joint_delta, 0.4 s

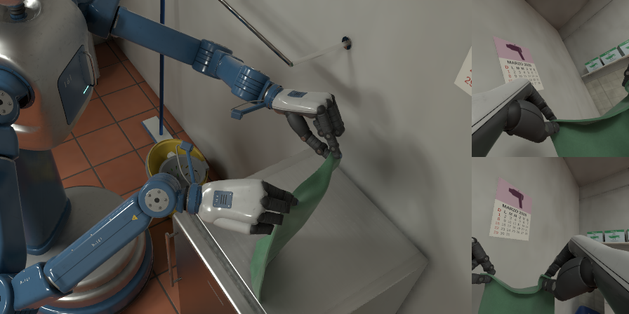R joints 44 57 -21 114 31 -46 69, 853 -367 1282, 74 41 -54, 67 -34 66, 0, tips 21 53 177, 25 73 178, 9 64 89, -15 61 80, -31 59 72. L joints 68 8 -53 89 4 -52 61, 938 -178 1265, 67 -43 -61, -64 8 -77, 0, tips 22 -53 178, 24 -73 178, 9 -64 89, -15 -61 79, -31 -59 72. Torso joints 364. Camera 845 -1044 2176, -11 65 -75, 98 22 4

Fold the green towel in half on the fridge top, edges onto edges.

R512433504485302449513500t503530489i504471487m500500500r500500500l501499501 L568429483312496638459500t503469488i506529487m500500500r500500500l501500500
